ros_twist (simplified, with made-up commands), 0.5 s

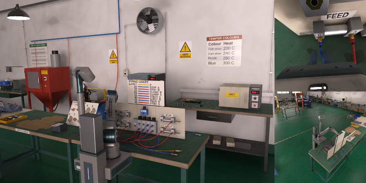R 603 331 884, 51 0 -86, -1 -100 0, 20. Base. Camera -1317 -1061 1625, 85 50 -16, 50 -87 -3

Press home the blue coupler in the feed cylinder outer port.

twist: {linear: {x: 0.002, y: -0.004, z: 0.000}, angular: {x: -0.01, y: 0.00, z: 0.00}}
gripper: {position: 0.018}
cmd_vel: {linear: {x: 0.000, y: 0.000}, angular: {z: 0.003}}
